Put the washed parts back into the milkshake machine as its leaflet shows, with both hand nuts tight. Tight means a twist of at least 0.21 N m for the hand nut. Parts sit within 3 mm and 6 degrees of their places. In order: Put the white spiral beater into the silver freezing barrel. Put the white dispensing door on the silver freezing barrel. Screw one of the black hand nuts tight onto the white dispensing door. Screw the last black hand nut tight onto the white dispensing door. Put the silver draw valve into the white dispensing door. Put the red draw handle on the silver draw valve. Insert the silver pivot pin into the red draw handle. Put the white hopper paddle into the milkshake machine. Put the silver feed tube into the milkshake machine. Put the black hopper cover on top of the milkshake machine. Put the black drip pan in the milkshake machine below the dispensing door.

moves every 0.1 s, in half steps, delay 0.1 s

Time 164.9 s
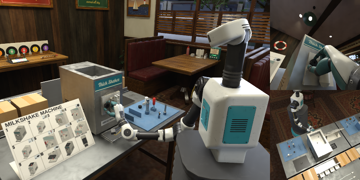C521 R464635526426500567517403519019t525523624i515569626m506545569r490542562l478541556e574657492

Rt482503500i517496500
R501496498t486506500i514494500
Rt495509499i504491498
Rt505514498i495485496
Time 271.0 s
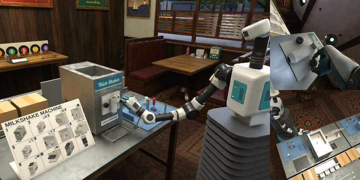C521 R482634548425500567467413463015t512526625i518566626m507545570r490542562l478541556e603651551

Rt501499499i498501499
Rt499496499i499504499
Rt497496500i501503500
Rt492499500i507500500
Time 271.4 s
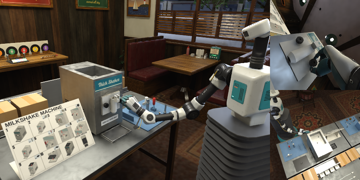C521 R482635548426500567467413463019t514523624i515570625m507545570r490542562l478541556e603651551

Rt486503500i513496500
Rt485508500i515492500
Rt490509500i510491500
Rt500511500i501489499
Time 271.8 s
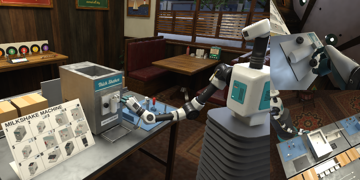C521 R483635548426500567467413463013t498526625i530565626m507545570r490542562l478541556e603651550

Rt510515499i493485496
Rt514517498i490482494
Rt516511499i492486495
Ri492486495
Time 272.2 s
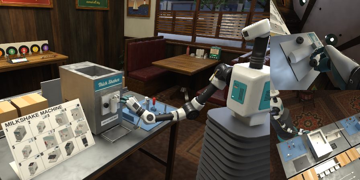C521 R482635548425500567467413463002t500534625i530559626m507545570r490542562l478541556e603651550

R503496501t515510498i492486494
Rt515512496i492485493
Rt514514496i492484493
Rt514515495
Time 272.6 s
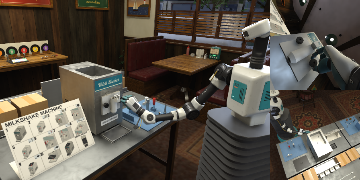C521 R483634548426500567467413463010t505529625i526563626m507545570r490542562l478541556e603651551

Rt513517494i494482493
Ri495482493
Rt510520494
Rt502499499i497500499
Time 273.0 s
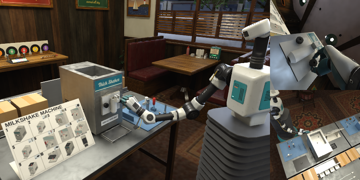C521 R482634548425500567467413463014t514526625i517566626m507545570r490542562l478541556e603651551

Rt499496499i499503499
Rt498496500i500503500
Rt494497500i505501500
Rt488501500i511497500
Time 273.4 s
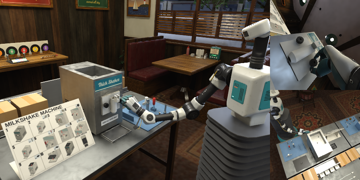C521 R482635548426500567466413463020t514522624i515570626m507545570r490542562l478541556e603651551

Rt485506500i515493500
Rt487509500i513491500
Rt496510500i505490499
Rt506514499i495487497
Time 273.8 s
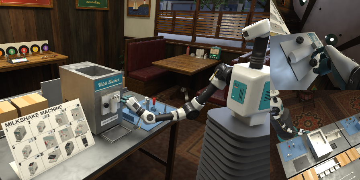C521 R482635548426500567466413463011t497528625i532563626m507545570r490542562l478541556e603651551

Rt513517498i490483494
Rt516511499i491485495
Ri492486495
hold
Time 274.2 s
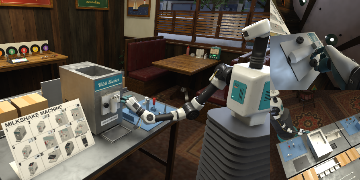C521 R482634548426500567467413463005t501532625i530561626m507545570r490542562l478541556e603651551

Rt515512497i492485493
Rt515514496i492484493
Rt515515495i492484493
Rt514517495i493483493
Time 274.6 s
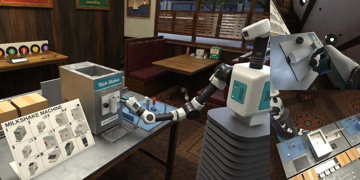C521 R482634548426500567467413463011t505528625i525564626m507545570r490542562l478541556e603651551

Rt513518494i495481493
Rt511519494i497481493
Rt502500499i496499499
Rt500497499i498501499
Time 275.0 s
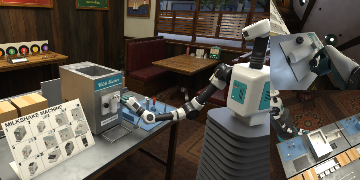C521 R482634548426500567467413463015t515526625i516567626m507545570r490542562l478541556e603651551

Rt499496500i500503500
Rt497497500i503501500
Rt491500500i509499500
Rt486504500i514495500
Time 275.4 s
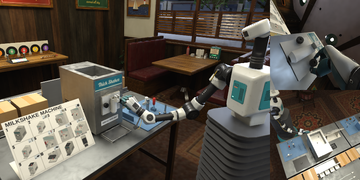C521 R482635548426500567466413463020t513522624i517570626m507545570r490542562l478541556e603651551

Rt485508500i514492500
Rt491509500i508491499
Rt502512500i499488498
Rt511516499i492484496
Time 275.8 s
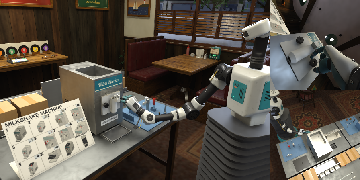C521 R482635548426500567467413463008t497530625i532561625m507545570r490542562l478541556e603651551

Rt514516497i490482494
Rt516510499i492486495
Ri492486494
Rt515511498i491486494
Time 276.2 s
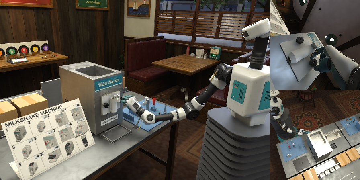C521 R482634548425500567467413463006t501532625i530560626m507545570r490542562l478541556e603651551

Rt515513496i491485493
Rt514515495i492484493
Rt514517495i494483493
Rt513518494i495482493
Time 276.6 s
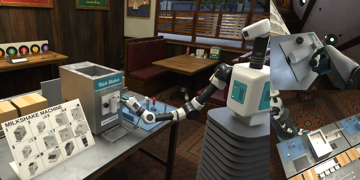C521 R482634548425500567467413463012t507527625i523565626m507545570r490542562l478541556e603651551

hold
Rt509520494i498481494
Rt501499499i498500499
Rt500496499i499503499
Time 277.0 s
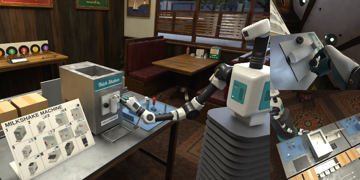C521 R482634548425500567467413463015t515526625i515567626m507545570r490542562l478541556e603651551

Rt498496500i501503500
Rt493498500i506500500
Rt487502500i512496500
Rt484507500i515492500
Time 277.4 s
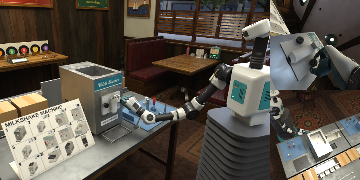C521 R482635548426500567467413463020t510522625i519570626m507545570r490542562l478541556e603651551

Rt488509500i511491500
Rt498511500i503490499
Rt508515499i494486497
Rt514517498i490483494
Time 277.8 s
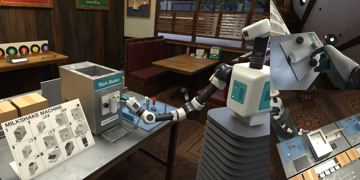C521 R482635548426500567467413463005t498532625i532560626m507545570r490542562l478541556e603651551

Rt516511499i491485495
Ri492486495
Rt515509498i493486494
Rt514512497i493485493
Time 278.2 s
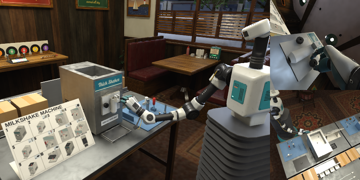C521 R482634548425500567467413463006t503532625i528562626m507545570r490542562l478541556e603651551

Rt514513496i493484493
Rt513515495i493483493
Rt513516494i494482493
Ri495481493
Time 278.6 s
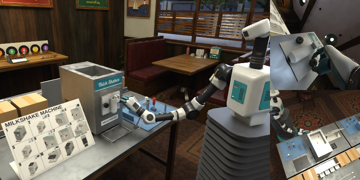C521 R482634548426500567467413463012t509528625i522565626m507545570r490542562l478541556e603651551

Rt510519494
Rt502499499i496499499
Rt500497499i499502499
Rt499496500i500503500
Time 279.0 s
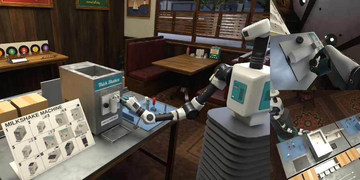C521 R482634548426500567467413463016t515525624i515568626m507545570r490542562l478541556e603651551

Rt496497500i504501500
Rt489500500i510498500
Rt484505500i514494500
Rt485508500i513492500
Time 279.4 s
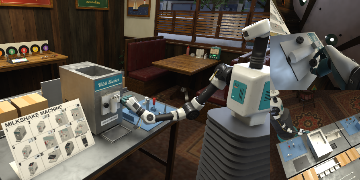C521 R482635548426500567467413463019t507522624i522569626m507545570r490542562l478541556e603651551

Rt494510500i507491499
Rt505513499i498488497
Rt513516498i492484495
Rt513516498i490482494
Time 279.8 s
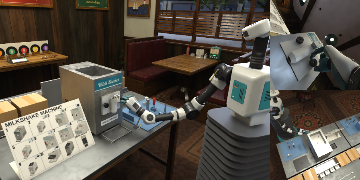C521 R482635548426500567467413463004t499533624i532560625m507545570r490542562l478541556e603651551

Rt515510499i491486495
Rt515510499
Rt516511498i492486494
Rt515514496i492485493
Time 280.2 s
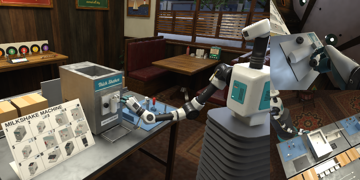C521 R482634548425500567467413463008t502530625i528562626m507545570r490542562l478541556e603651551

Rt515515495i492484493
Rt515516495i493483493
Rt513518494i495482493
Rt511519494i497481493
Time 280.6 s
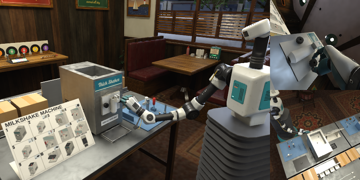C521 R482634548425500567467413463014t510526625i520566626m507545570r490542562l478541556e603651551

Rt509520494
Rt501498499i498501499
Rt499495500i499503500
Rt497496500i501502500
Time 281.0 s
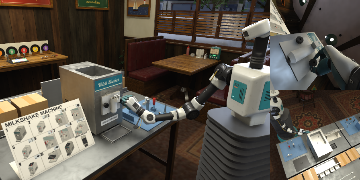C521 R482634548426500567467413463017t515525624i515568625m507545570r490542562l478541556e603651551

R502496499t492499500i507500500
Rt486504500i513496500
Rt485508500i515492500
Rt490509500i510491500
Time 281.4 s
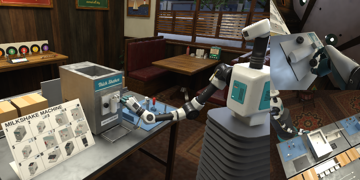C521 R482635548426500567466413463017t503524625i525568626m507545570r490542562l478541556e603651551

Rt500511499i501489498
Rt510515499i493485496
Rt514516498i490482494
R503496498t516510499i492485495
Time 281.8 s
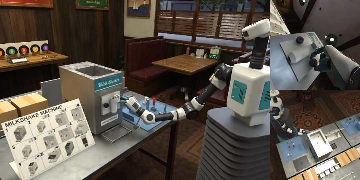C521 R482635548426500567467413463003t499534625i531560626m507545570r490542562l478541556e603651551

Ri492486495
Rt515511498i491486494
Rt514513497i491485493
Rt514515496
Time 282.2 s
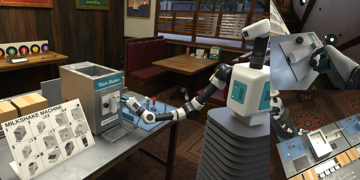C521 R482634548425500567467413463009t504529625i526563626m507545570r490542562l478541556e603651551

Rt514516495i494483493
Rt513518494
Rt512519494i496481493
hold
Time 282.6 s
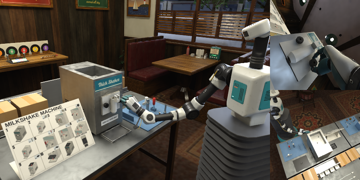C521 R482634548426500567467413463014t511526625i519566626m507545570r490542562l478541556e603651551

Rt502499499i496500499
Rt500496499i498503499
Rt499496499i499503499
Rt495497500i505501500
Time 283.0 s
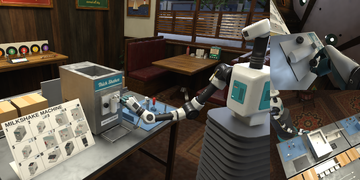C521 R482635548426500567467413463018t514524624i515569625m507545570r490542562l478541556e603651551

Rt489501500i511497500
Rt485506500i515493500
Rt487509500i513491500
Rt495510500i504491499
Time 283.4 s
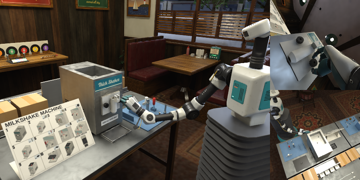C521 R482635548426500567467413463015t501525624i529566626m507545570r490542562l478541556e603651551

Rt506514499i496487497
Rt513517498i490483495
Rt516511499i491485495
Ri492486495
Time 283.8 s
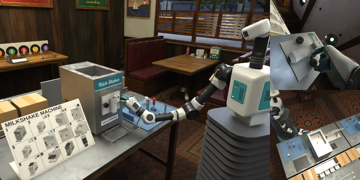C521 R482635548426500567467413463004t499533624i530560626m507545570r490542562l478541556e603651551

Rt515511498
Rt514513497i492485494
Rt515514496i492485493
Rt515515496i492484493
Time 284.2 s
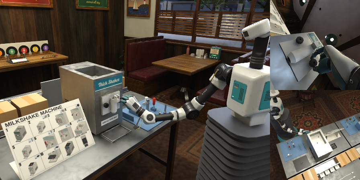C521 R482634548425500567467413463009t503529625i527563626m507545570r490542562l478541556e603651551

Rt514517495i493483493
Rt513518494
Rt512519494
Rt503500499i497499499
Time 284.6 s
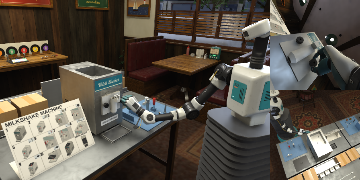C521 R482634548426500567467413463014t512526625i517566626m507545570r490542562l478541556e603651551

Rt501498499i498501499
Rt500496499i499503499
Rt497497500i502501500
Rt491499500i508499500
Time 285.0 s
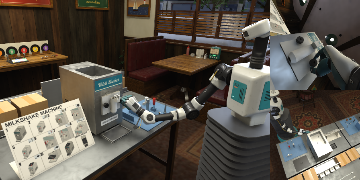C521 R482635548426500567466413463019t514523624i515570625m507545570r490542562l478541556e603651551

Rt486504500i514495500
Rt485508500i514492500
Rt491509500i508491499
Rt502512500i499489498
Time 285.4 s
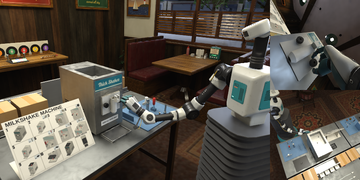C521 R482635548426500567467413463013t498527624i531564626m507545570r490542562l478541556e603651551

Rt511516499i492484496
Rt514516498i490482494
Rt514509499i492486495
Rt515509499
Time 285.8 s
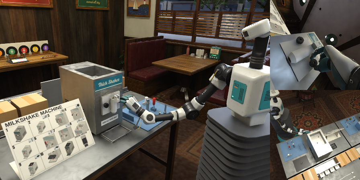C521 R482635548425500567467413463003t500534624i529560626m507545570r490542562l478541556e603651551

Rt515510498i493486494
Rt515513497i493485494
Rt514514495i492484493
Rt513516495
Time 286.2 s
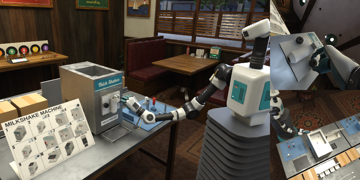C521 R482634548426500567467413463010t506529625i525564626m507545570r490542562l478541556e603651551

Rt513517494i495482493
Ri497481493
hold
Rt501499499i497500499
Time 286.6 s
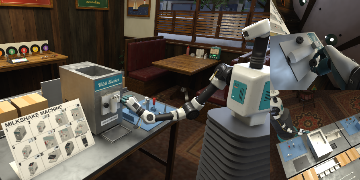C521 R482634548426500567467413463014t514526625i517566626m507545570r490542562l478541556e603651551

Rt499496499i499503499
Rt498496500i501503500
Rt493498500i506500500
Rt487502500i512497500
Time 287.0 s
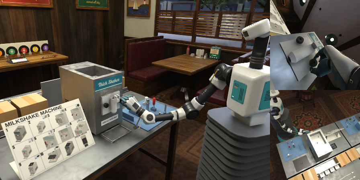C521 R482635548426500567466413463020t513522624i516570625m507545570r490542562l478541556e603651551

Rt485507500i515493500
Rt489509500i511491500
Rt498511500i503490499
Rt508514499i494486497
